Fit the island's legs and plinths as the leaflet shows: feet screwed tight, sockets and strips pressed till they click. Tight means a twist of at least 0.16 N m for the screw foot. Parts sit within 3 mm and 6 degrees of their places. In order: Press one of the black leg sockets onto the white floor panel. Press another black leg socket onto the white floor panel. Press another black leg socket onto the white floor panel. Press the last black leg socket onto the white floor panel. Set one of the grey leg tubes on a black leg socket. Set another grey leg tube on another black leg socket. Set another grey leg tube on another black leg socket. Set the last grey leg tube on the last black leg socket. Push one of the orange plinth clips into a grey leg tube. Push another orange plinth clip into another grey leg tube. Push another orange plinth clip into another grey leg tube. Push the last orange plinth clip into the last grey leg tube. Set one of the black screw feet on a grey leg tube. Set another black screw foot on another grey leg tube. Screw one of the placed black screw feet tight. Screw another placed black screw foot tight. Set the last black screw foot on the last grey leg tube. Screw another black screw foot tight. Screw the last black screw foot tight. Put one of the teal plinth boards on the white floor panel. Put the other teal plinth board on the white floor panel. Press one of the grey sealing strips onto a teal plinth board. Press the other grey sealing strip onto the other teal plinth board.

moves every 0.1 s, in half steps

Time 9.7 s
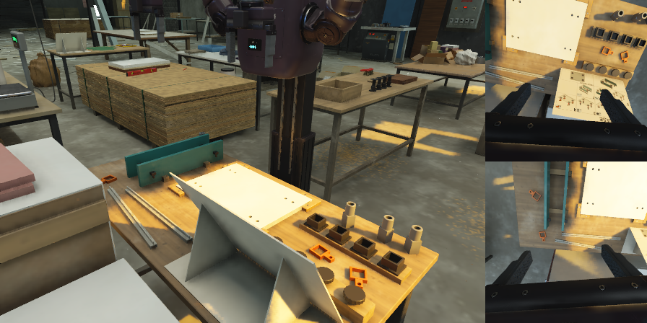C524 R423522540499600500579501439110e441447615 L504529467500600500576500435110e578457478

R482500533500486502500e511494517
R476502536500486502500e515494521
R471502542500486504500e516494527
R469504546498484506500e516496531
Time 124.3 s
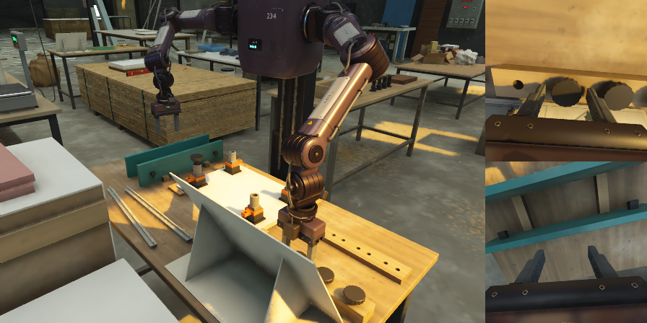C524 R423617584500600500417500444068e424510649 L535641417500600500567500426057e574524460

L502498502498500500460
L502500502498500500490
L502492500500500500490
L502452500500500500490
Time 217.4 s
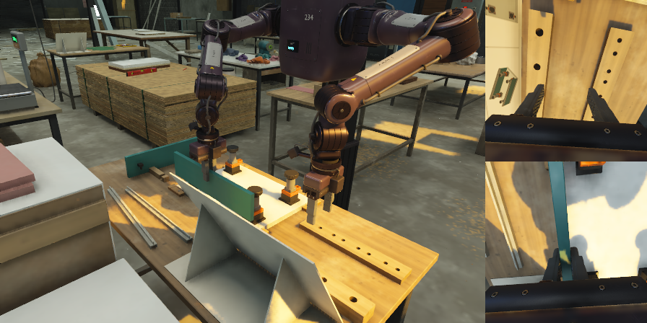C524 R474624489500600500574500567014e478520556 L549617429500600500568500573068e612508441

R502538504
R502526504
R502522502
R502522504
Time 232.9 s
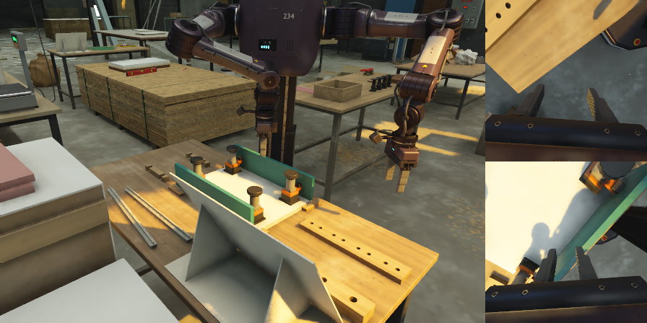C524 R517618533499600500512500599030e455518517 L615617472500600500499500600068e651508523

R385496482500518498500
R387496482500518498500e394470557
R391496483500518500500e404466562
R395494483500518502500
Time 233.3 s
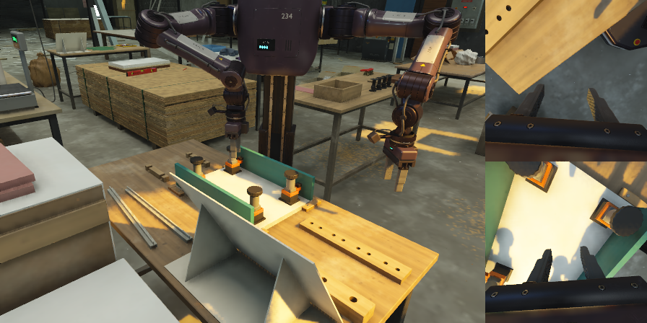C524 R492617529500600500525500597044e430511530 L613617472500600500499500600068e651508523

R395496483500520502500
R395498481500520500500e422488589
R391500481500518500500e429500596
R389500481500518500500
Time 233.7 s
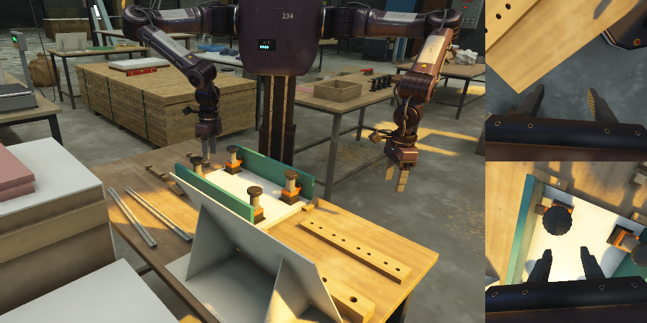C524 R468617524500600500539500592044e413509550 L614617472500600500499500600068e651508524

R389498483500518500500
R393498481500518500500e469504578
R393502481500518502500
R393508483500520502500
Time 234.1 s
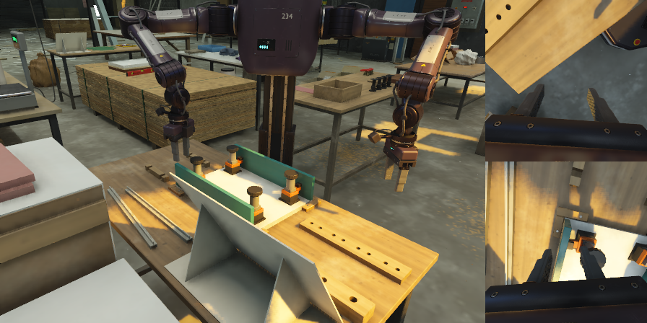C524 R444617520500600501552499586044e405509568 L614617472500600500499500600068e651508524

R395514481498520500500
R397524481498518500500
R401538481500518502500
R407550482500518502500
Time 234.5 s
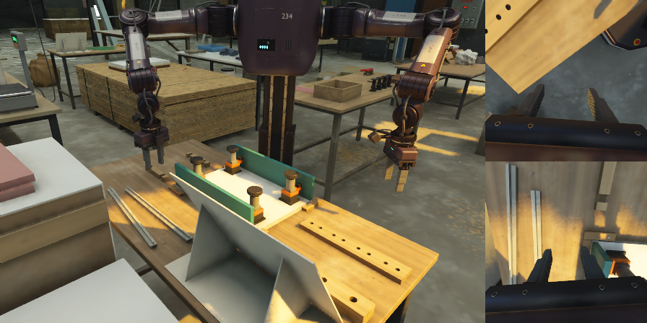C524 R422624515500600500564500577044e404511573 L614617472500600500499500600068e651508523

R411556484500518500500
R415556486500518500500
R431544487498516502500
R452530493498510502500
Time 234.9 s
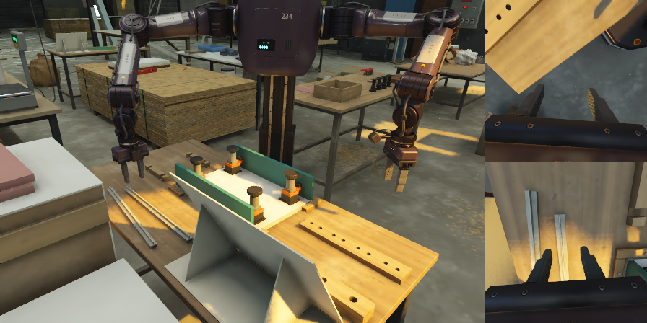C524 R405636512500600500573500569044e406515568 L614617472500600500499500600068e651508524

R476516498
R494504502500502500500
hold
hold
hold
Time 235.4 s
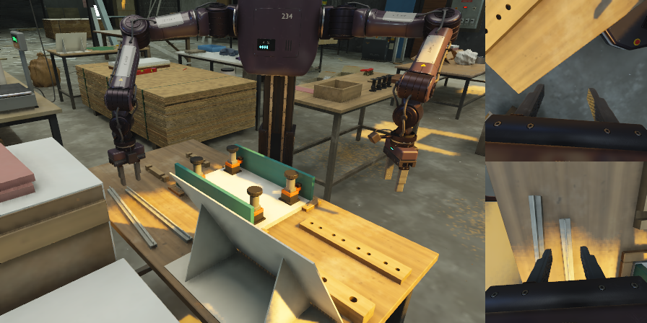C524 R403637512500600500574499568044e406517567 L614617472500600500499500600068e651508524

hold
R502498500
hold
R502498500
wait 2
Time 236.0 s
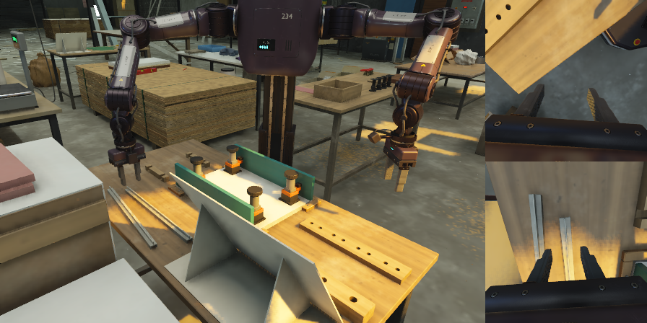C524 R403637511500600500574500568044e406517567 L614617472500600500499500600068e651508524

hold
R534502468
R567506434
R580506419
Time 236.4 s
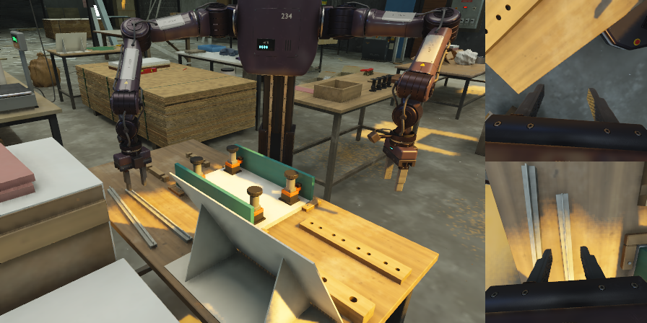C524 R412638502501600500574499568044e409518560 L614616472500600500499500600068e651508524

R578508419
R577512423
R571522431
R545546455
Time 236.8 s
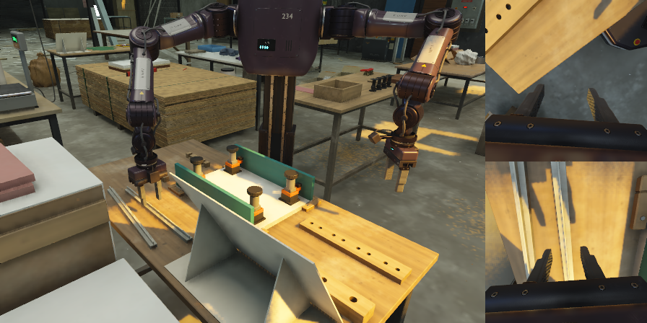C524 R428643485500600500574499568044e419524544 L614617472500600500499500600068e651508524

R519564481
R506546496
R500514502
hold
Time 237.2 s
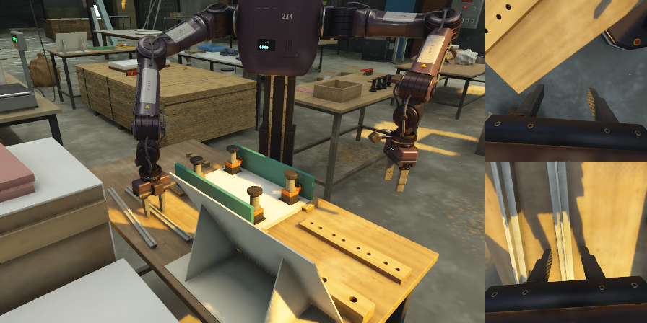C524 R429651484500600501574499568044e425531540 L614617472500600500499500600068e651508524

R498496504498500502500
R500498502
hold
R500500502500500500460
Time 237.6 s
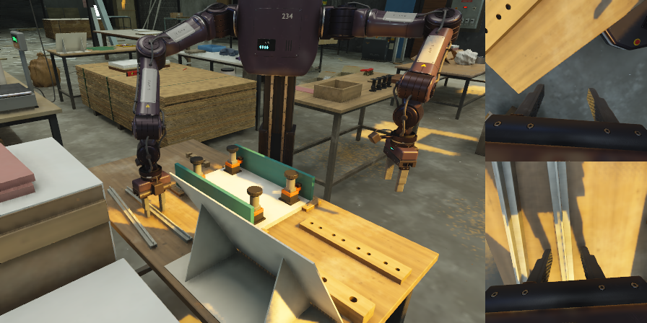C524 R429651484500600500574500568044e425531540 L614617472500600500499500600068e651508524

R500498504500500500460
R500498504500500500460
hold
hold
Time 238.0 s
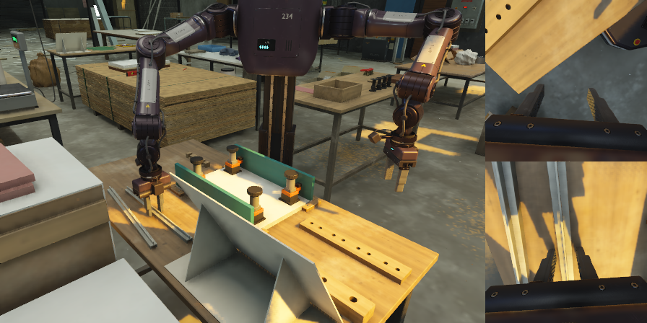C524 R429651484500600500574500568024e425531540 L614617472500600500499500600068e651508524

R500498502500500500469
hold
hold
R500490502e505492490
R500452502
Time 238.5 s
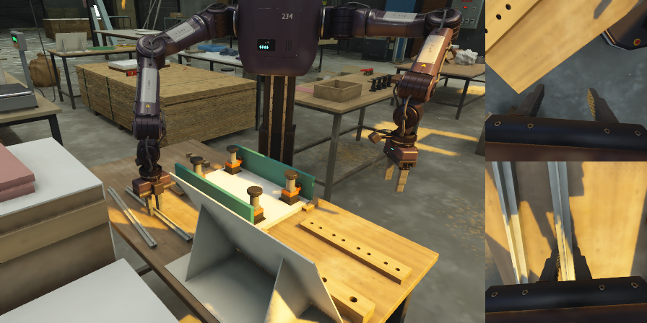C524 R429650484500600500574500568020e425530540 L614617472500600500499500600068e651508524

R498410502
R500398504500500498500
R500406506
R500410504
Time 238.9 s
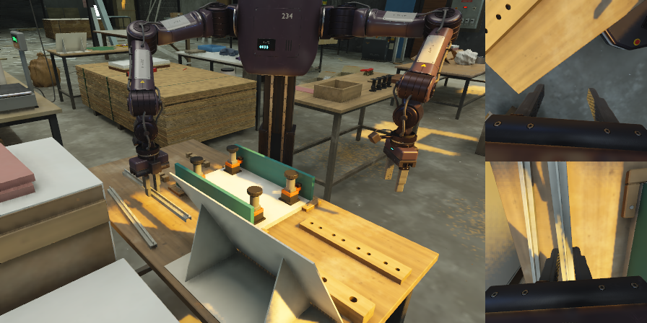C524 R429630484500600499574500568020e417519545 L614617472500600500499500600068e651508524

R500410502e485456513
R500410502e489452507
R504414506e489460509
R518434525
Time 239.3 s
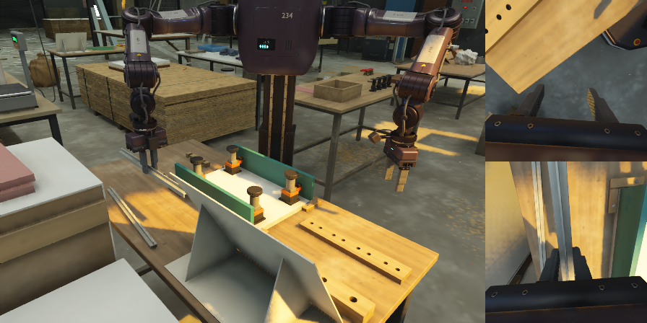C524 R429611484500600500574500568020e413509550 L614617472500600500499500600068e651508523

R537458547
R554488566
R563516580
R567526585
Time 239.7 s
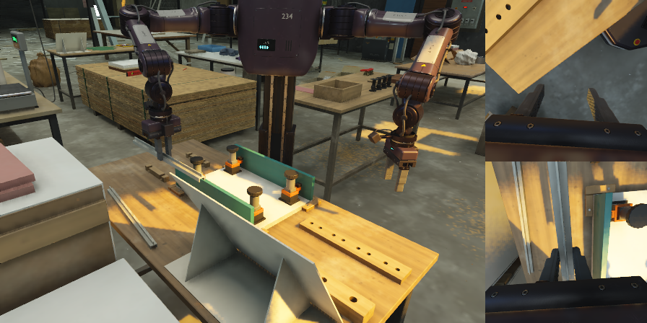C524 R440607498500600500574500568020e409508558 L614617472500600500499500600068e651508524

R569526583
R569526583e497514510
R565526579e502510500
R552520566500502500500
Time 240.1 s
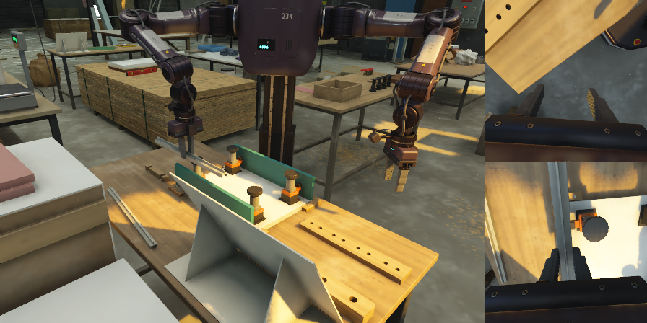C524 R455613515500600500574500568020e408511561 L614617472500600500499500600068e651508524

R539514549
R520506525
hold
R498500502
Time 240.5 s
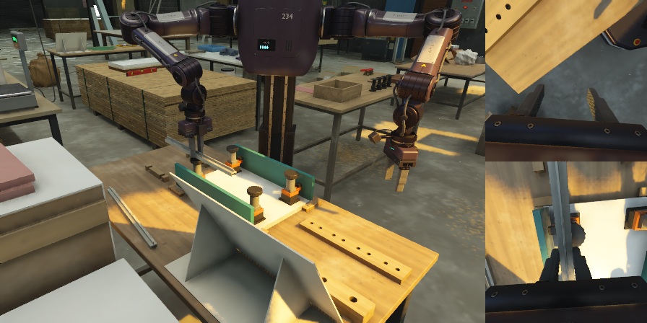C524 R461615521500600500574500567020e408513561 L614617472500600500499500600068e651508524

hold
hold
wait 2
R498498504
hold
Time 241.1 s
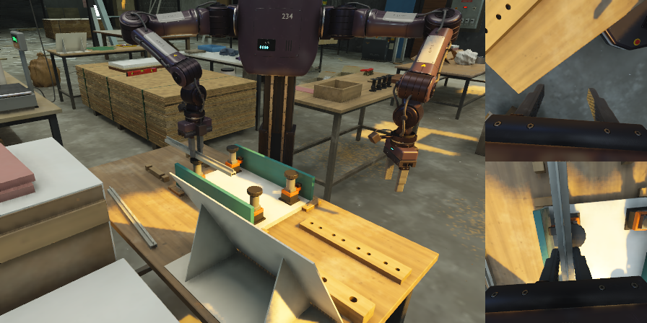C524 R460615521500600500574500567020e408513561 L614617472500600500499500600068e651508524

hold
hold
R516500467
R531502430
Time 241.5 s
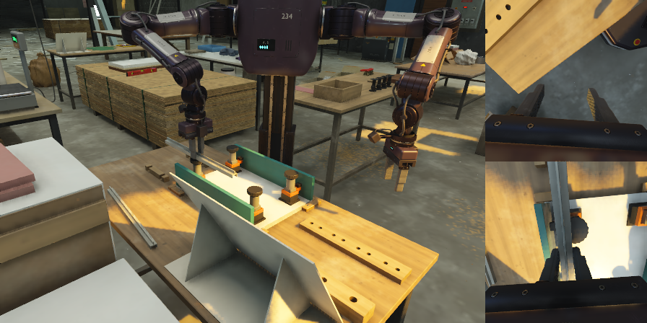C524 R462615516500600500574500567020e409513559 L614616472500600500499500600068e651508523

R538504416
R538504416
R537502420e549502431
R533502426
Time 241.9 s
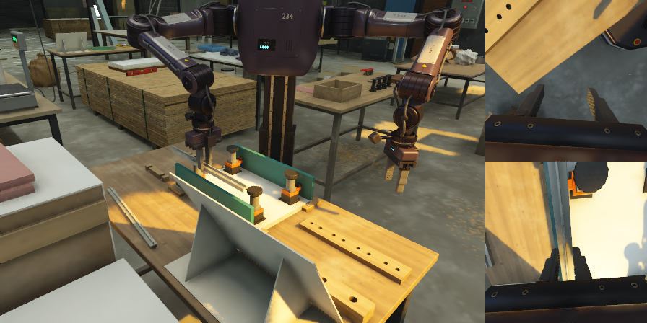C524 R470617497500600500574500567020e419514542 L614617472500600500499500600068e651508523

R526508438
R521518455
R510522477
R500522494
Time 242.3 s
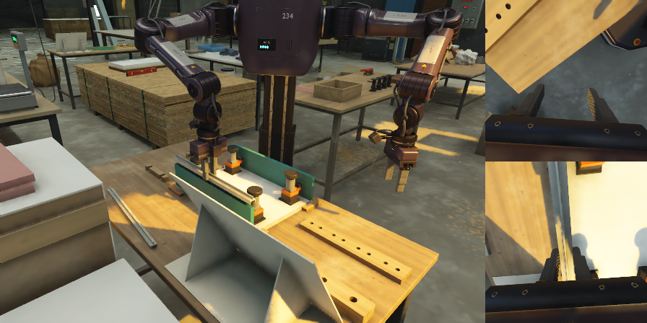C524 R474621489500600500574500567020e426517534 L614617472500600500499500600068e651508524

R498520504
R498520504
R498524502
R500526502
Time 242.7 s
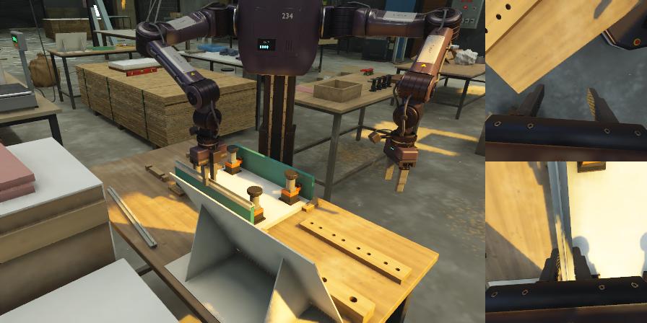C524 R474626489500600500574500567020e427520534 L614617472500600500499500600068e651508524

R500516502
hold
R498506502
R498500502
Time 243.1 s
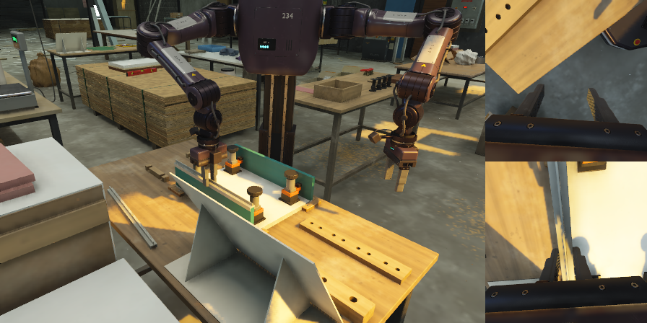C524 R474626489500600500574500567020e428520533 L614617472500600500499500600068e650508523

hold
hold
hold
hold
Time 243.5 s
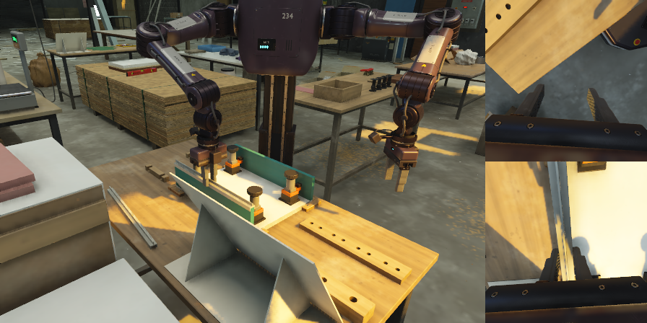C524 R474626489500600500574500567020e428520534 L614617472500600500499500600068e651508524

R498500502500500500524
hold
hold
hold
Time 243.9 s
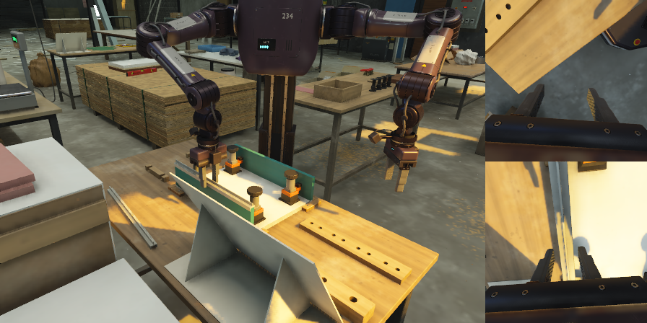C524 R474626489500600500574500567043e428520533 L614617472500600500499500600068e651508524

R500498504
hold
R498492504
R498462502e494474500
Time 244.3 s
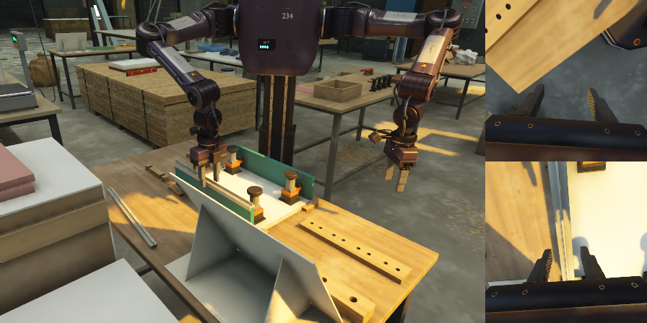C524 R474625489500600500574500567044e427520534 L614617472500600500499500600068e651508524

R492434503
R453452513500502500500
R410486524
R390506529500504498500
